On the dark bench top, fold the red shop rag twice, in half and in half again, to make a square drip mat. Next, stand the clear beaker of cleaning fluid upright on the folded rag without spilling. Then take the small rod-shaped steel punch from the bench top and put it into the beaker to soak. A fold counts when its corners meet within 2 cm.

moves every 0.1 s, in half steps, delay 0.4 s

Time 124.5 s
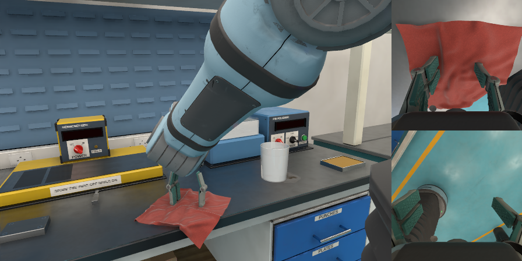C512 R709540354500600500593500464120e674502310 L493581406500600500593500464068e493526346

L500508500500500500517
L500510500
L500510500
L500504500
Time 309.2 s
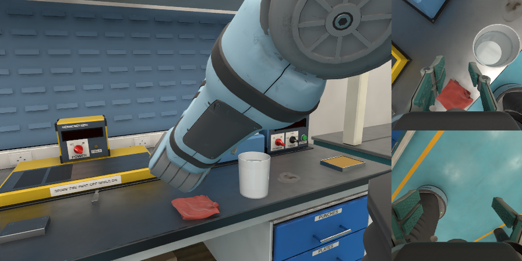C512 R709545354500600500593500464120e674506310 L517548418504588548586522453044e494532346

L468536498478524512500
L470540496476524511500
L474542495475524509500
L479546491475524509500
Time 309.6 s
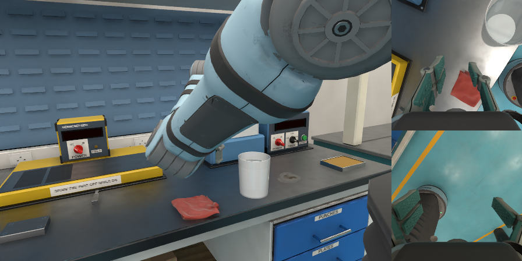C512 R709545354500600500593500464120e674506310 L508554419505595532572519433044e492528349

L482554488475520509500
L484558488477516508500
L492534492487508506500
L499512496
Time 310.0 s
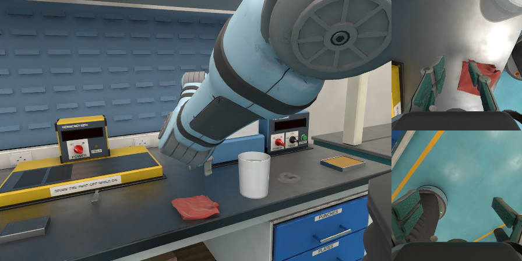C512 R709545354500600500593500464120e674507310 L502563419503599513556509418044e497525353

hold
hold
L504512493496504499488
L507524488490508494483
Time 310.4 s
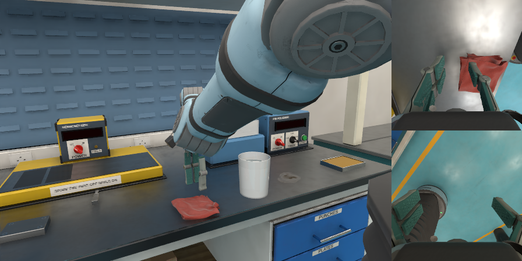C512 R709545355500600500593500464120e674507310 L499573417501600499548499412044e503522357

L504528491488506493500
L503524495490502494482
L503518495493500498500
L501512498
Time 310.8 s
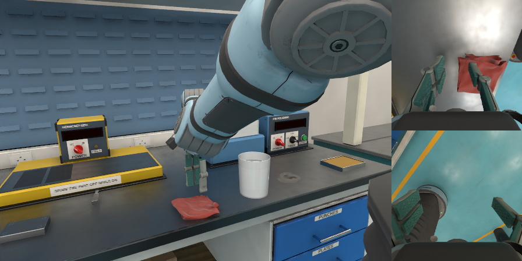C512 R709545354500600500593500464120e674506310 L500575416501600497546497411044e503523357

hold
L500500500500500500493
hold
L501502498498500499494
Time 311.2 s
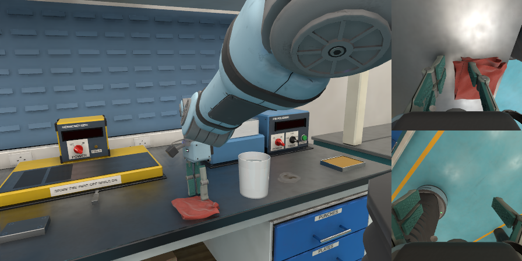C512 R709545355500600500593500464120e674506310 L500580414505599490544489411037e506519360

hold
L503500495496500499496
L503500495495500497500
L503500495497500497497
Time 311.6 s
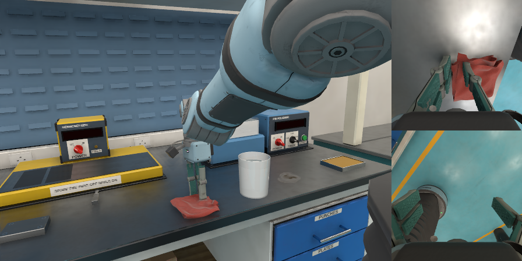C512 R709545354500600500593500464120e674506310 L500580414505599490544488411020e506519361

L501500496498500499500
L501502496498500501495
L503502495
L503500495
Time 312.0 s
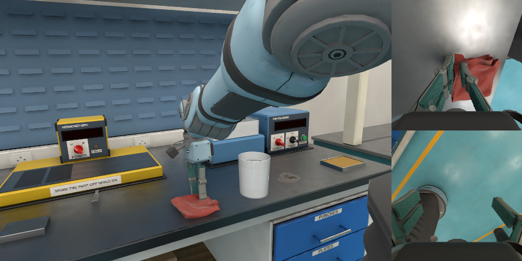C512 R709545354500600500593500464120e674506310 L501580413507599487544485411010e507517362

hold
hold
hold
L500502500
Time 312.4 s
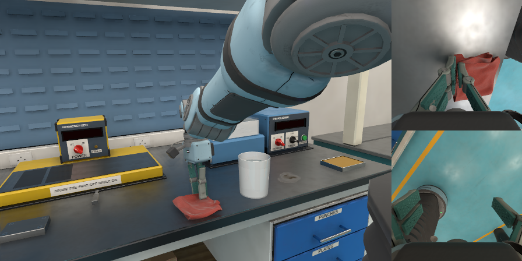C512 R709545354500600500593500464120e674506310 L502580412507599486544484412003e507517362

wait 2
L497498503509500504511
L496494507517500508521
L496492507519500509500
L496486507517500508540
L490472517509500504540
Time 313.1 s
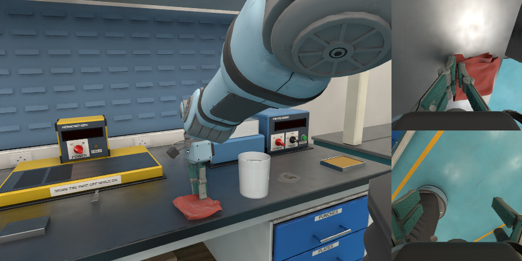C512 R709545354500600500593500464120e674506310 L502580412507599486544484412003e507518361

L485464527502500501533
L491476521
L498490507500500500500
hold
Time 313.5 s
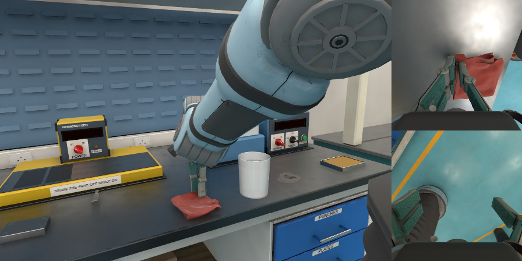C512 R709545354500600500593500464120e674506310 L501578414500600499545499410012e502526355

L500500500
hold
hold
hold
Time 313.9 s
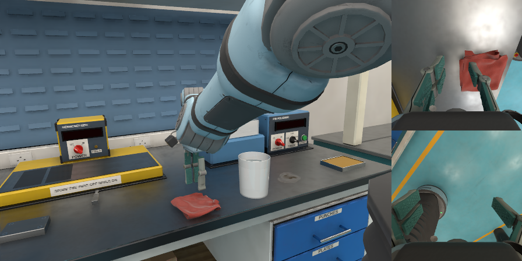C512 R709545355500600500593500464120e674506310 L499573418500600499545499410045e504521358

L500500500500546500500
L500500500500592500500
L500500500500608500500
L499500498500610500500
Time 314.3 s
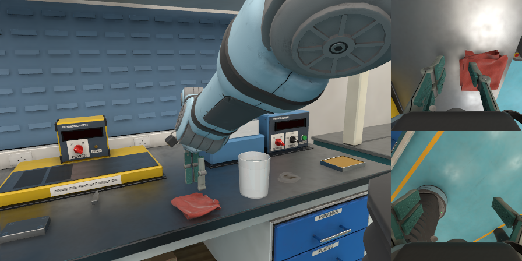C512 R709545354500600500593500464120e674506310 L499573418500600500545500410045e504521358

L499500498500608500500
L500498500500602500500
L500498500500570500500
L502500499499536498500
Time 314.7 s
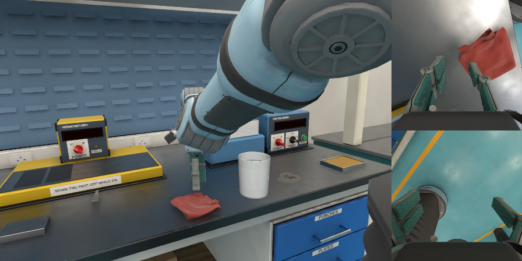C512 R709545354500600500593500464120e674506310 L499573418500600500481500402045e504521358

L509500493500526500500
L520500488500530500500
L525500485500534500500
L523500485500532500500
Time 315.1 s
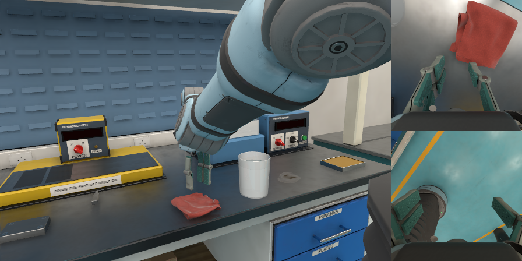C512 R709545354500600500593500464120e674506310 L499573418500600500427500431045e504522358

L514500490498520499500
hold
hold
L510512493497490505488
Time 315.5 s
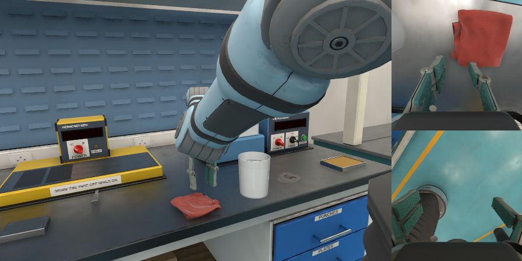C512 R709545354500600500593500464120e674506310 L503573415499600500413500450045e503525356

L519524486496482509483
L514528490495486512500
L503524495493494512491
L499520498
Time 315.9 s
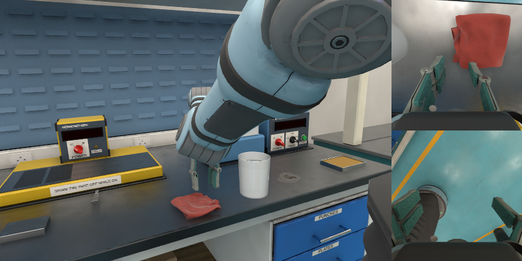C512 R709545355500600500593500464120e674506310 L504573414500600499411499454045e504526356

L499514498499500504500
L499506498499502502500
L500500500500502500495
L498500499500500500500
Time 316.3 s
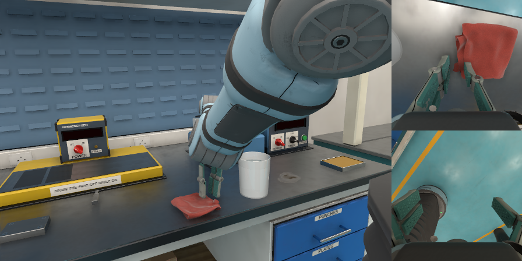C512 R710545354500600500593500464120e674506310 L507579413492600494415490447026e509528356

L495502497499500502496
L495502497
L496500499499500502494
L495500497497498505500
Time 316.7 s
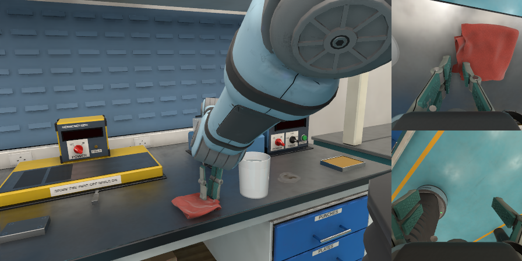C512 R709545354500600500593500464120e674506310 L507580412491599494415489448021e510528356

L497502497497500505497
L498502499
L496500499499500502495
L495502497
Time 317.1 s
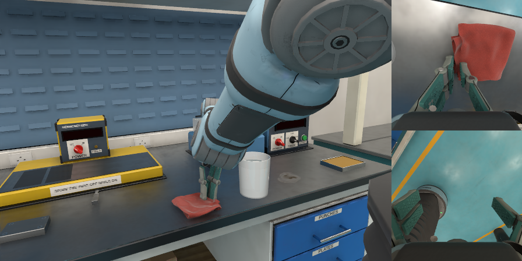C512 R709545354500600500593500464120e674506310 L506580412488599493416486448011e510528356

L497504497
L498504499
hold
hold
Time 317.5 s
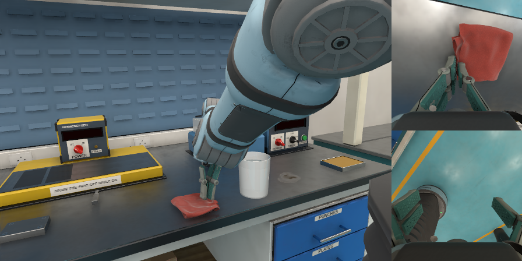C512 R710545354500600500593500464120e674506310 L505580411486599491416484448003e511528357

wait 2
L501500502506500490511
L505496503512500482521
L505492505511500480500
L504484505510500483522
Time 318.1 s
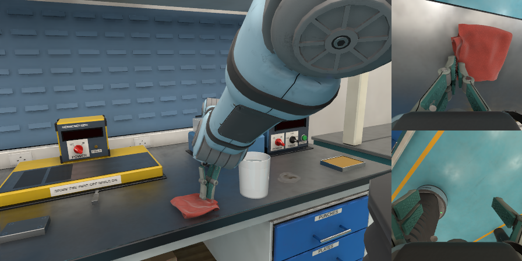C512 R710545354500600500593500464120e674506310 L505580411486599491416483448003e511528356

L497470511506506490500
L488464516501510496500
L491474513499508498500
hold
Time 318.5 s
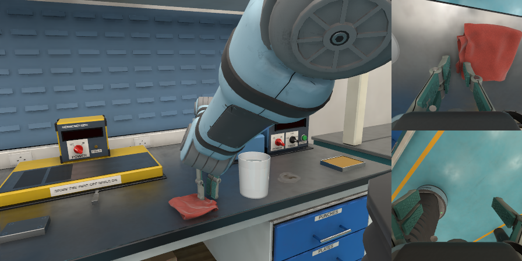C512 R709545355500600500593500464120e674506310 L505579412497600498415496448026e506530354

hold
hold
L493470504511500503512
L486442510524498506523
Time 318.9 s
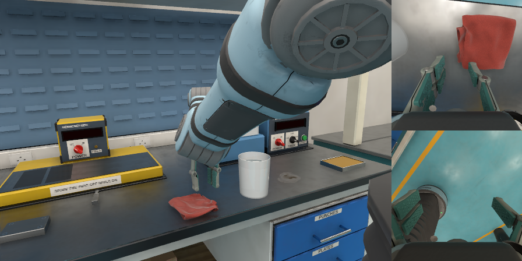C512 R709545354500600500593500464120e674506310 L504573415500600500412500452044e503526355

L488436510531500506500
L494444508531500506519
L504450505531500508500
L513452503532500510520
L524456497532498510500
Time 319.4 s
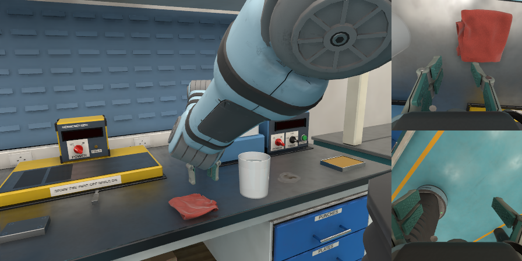C512 R709545355500600500593500464120e674506310 L502566416498600509412502452062e499527353

L538460494532498510527
L557466488530498510500
L572474484526498511518
L586484482520498513500
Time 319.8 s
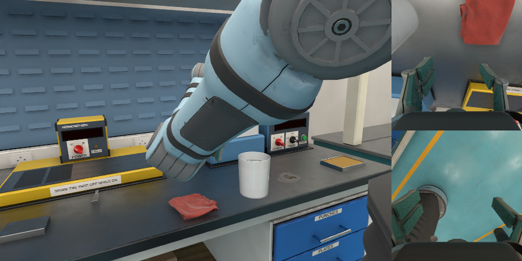C512 R709545354500600500593500464120e674506310 L503555417491594533412508453088e492529347

L595494482514498515500
L600504480510498514500
L598512481504498513500
L590520487497498513500
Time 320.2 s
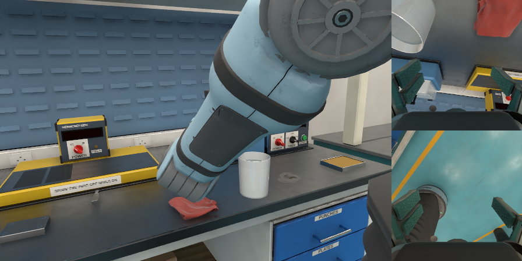C512 R709545354500600500593500464120e674506310 L514547414483582554412512454120e500538344

L577526493493498512500
L546518495
L518504497
L502500499
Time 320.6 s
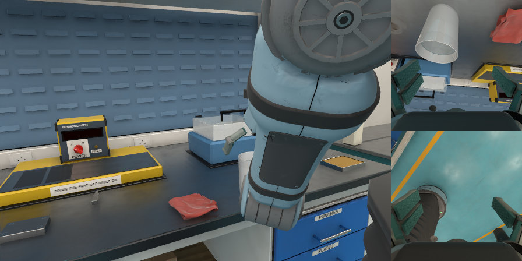C512 R710545355500600500593500464120e674506310 L535547411474576560412506454120e533548339

hold
hold
hold
L493518512
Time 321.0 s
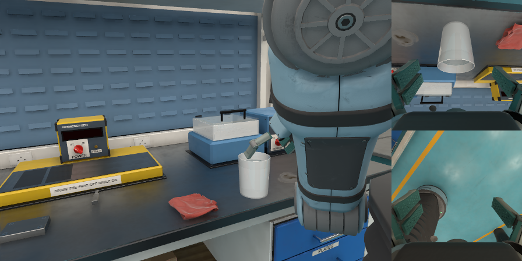C512 R710545354500600500593500464120e674506310 L546551410469576557412500453120e548547335

L485536527500500500497
L480544533
L479542531500502500495
L481542530
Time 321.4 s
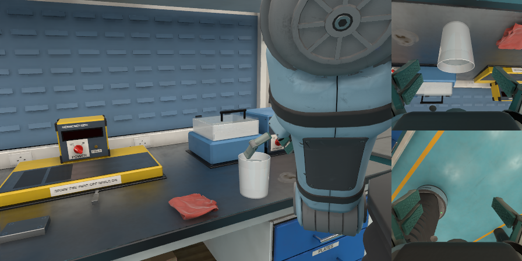C512 R709545354500600500593500464120e674506310 L546551410470576557412500453120e548547335

L483540528499502498495
L486532523
L490522517
L496512507502500499500
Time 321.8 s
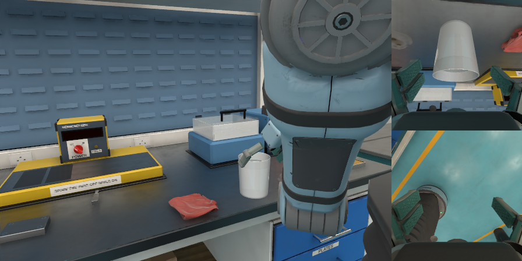C512 R709545355500600500593500464120e674506310 L542560416469577556412499453115e541548336

hold
hold
L500500500500500500469
hold
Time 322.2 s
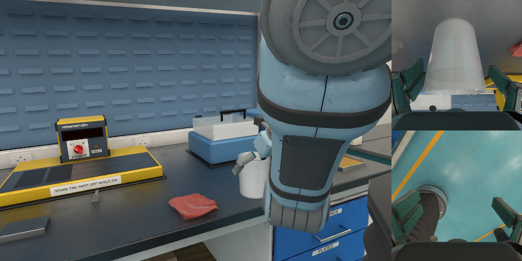C512 R709545354500600500593500464120e674506310 L539567422470577556412499453110e537547338

hold
hold
hold
hold
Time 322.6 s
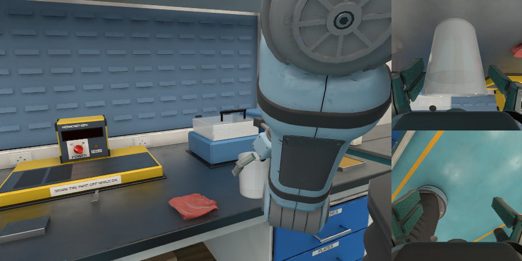C512 R709545354500600500593500464120e674506310 L539567422470577556412500453110e537548338

hold
hold
hold
hold
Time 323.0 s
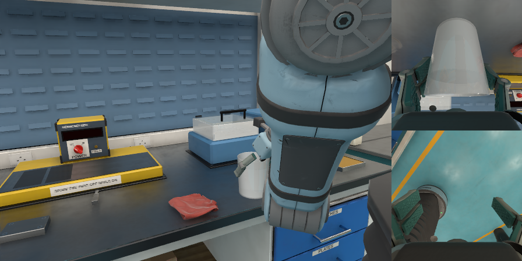C512 R709545354500600500593500464120e674506310 L539567422469577557412500453087e537548338

L500492500
L500484500
L500470500
L498460499
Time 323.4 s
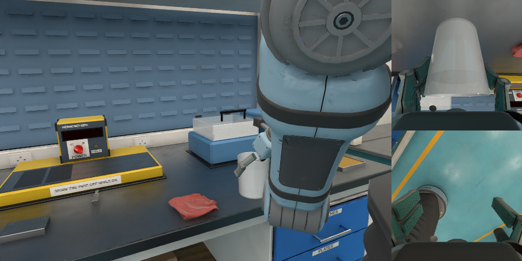C512 R709545354500600500593500464120e674506310 L539567422469577557412500453087e537548338

L488452501
L476450505
L459448501
L443450495
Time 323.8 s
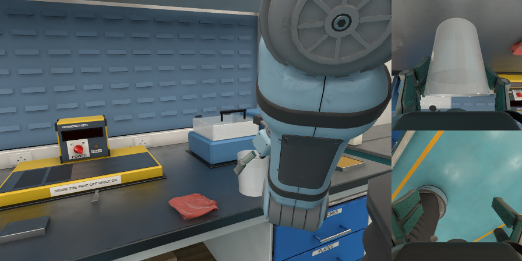C512 R709545355500600500593500464120e674506310 L539565422470577556412500453087e537547339

L431456484
L425464475
L422474468
L421484464
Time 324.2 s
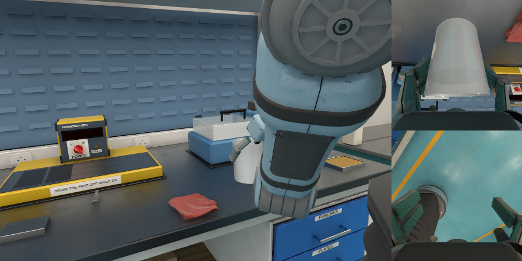C512 R710545355500600500593500464120e674506310 L534555422470577556412500453087e533544343

L425494461
L427502454
L434512450
L440522448
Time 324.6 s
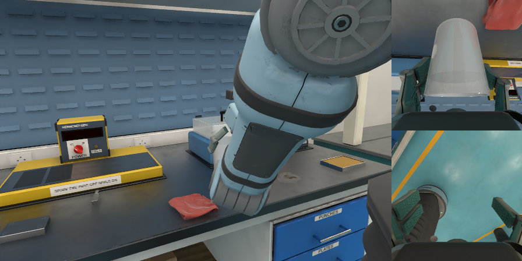C512 R709545355500600500593500464120e674506310 L518548417471577557412501453087e514543344

L451530449
L465536456498500501500
L482538474
L495536491
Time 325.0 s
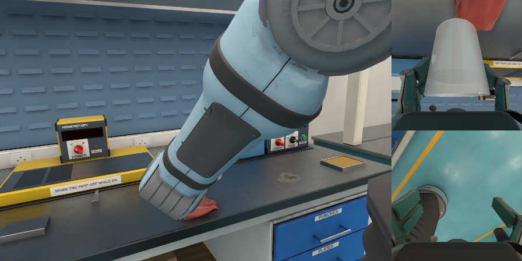C512 R709545355500600500593500464120e674506310 L503549408470576557412501453087e489538336

L501532498
L501526498
L501518498
L501512498
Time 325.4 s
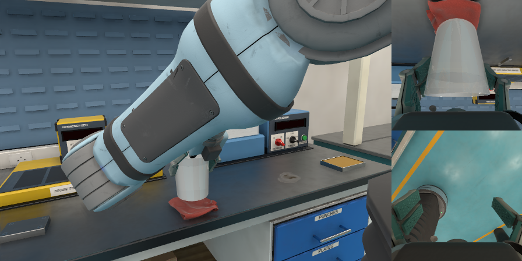C512 R709545354500600500593500464120e674506310 L495557400470576557412500453087e472529325

L501510498
L501506498
L501502498
hold
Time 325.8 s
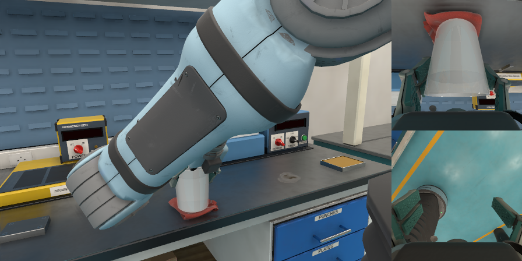C512 R709545355500600500593500464120e674506310 L495564400470577557412500453087e474533323

hold
L500500500500500500529
hold
L501498498
